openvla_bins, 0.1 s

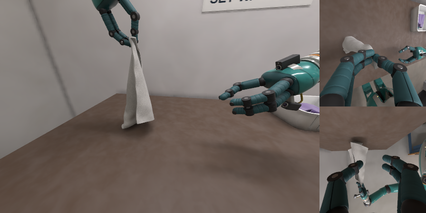R 178 -15 263, -88 39 26, -8 42 -90, 44, tips 0 -31 146, 12 30 147, -12 30 147. L -83 -203 323, 46 74 49, 86 -23 -45, 0, tips 0 7 144, 12 -4 145, -12 -8 146. Base. Head 10 25. Camera 274, 0 -91 -42

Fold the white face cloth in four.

128 128 128 128 128 128 90 128 128 128 128 128 128 128 128 128 130 126 115 123 128 125 0 128 128 128 128 128 128 128 128 128 128 128 128 128 128
